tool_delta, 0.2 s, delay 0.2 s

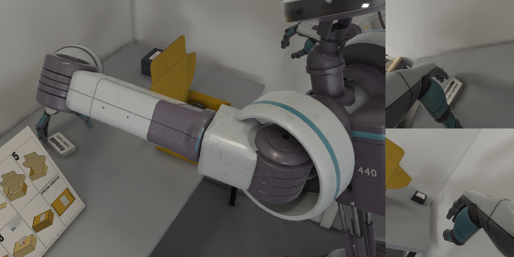R 409 784 1411, -37 86 36, -62 -51 59, 31, tips 21 32 153, 30 84 155, 6 84 154. L -400 955 1089, 12 99 -12, 93 -7 36, 119, tips 21 20 148, 30 -134 152, 5 -134 152. Base. Camera 1810, 3 65 76, 100 -4 0

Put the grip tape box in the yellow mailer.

R500500500500500500499t500501500m500499500 L493492497504501531500t500494502i500504501m500501500 B500500500
